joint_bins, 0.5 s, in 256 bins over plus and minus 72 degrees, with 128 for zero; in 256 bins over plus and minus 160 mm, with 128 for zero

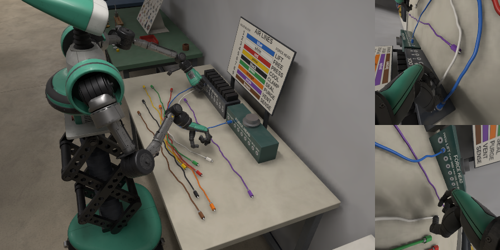R joints 18 34 -46 113 -11 -90 35, 435 -202 40, 2 -51 -86, 100 5 -1, 15, tips 17 26 106, 17 68 108, 6 43 74, -10 40 66, -21 39 59. L joints 73 46 -97 59 129 -36 -119, 623 282 39, 57 10 -82, 4 99 15, 0, tips 18 -36 107, 19 -55 109, 7 -45 63, -10 -43 56, -22 -42 51. Torso joints 320. Base. Camera 6 -1169 982, 27 74 -61, 94 -35 0

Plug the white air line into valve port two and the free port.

126 133 129 131 131 134 125 32 128 131 127 128 126 127 128 128 128 128 128 128 128 128 128 128 128 128 128 128 128 128 0 128 128 128 128 128 128 128 128 128 128 128 128 128 128 128 128 128 128 128
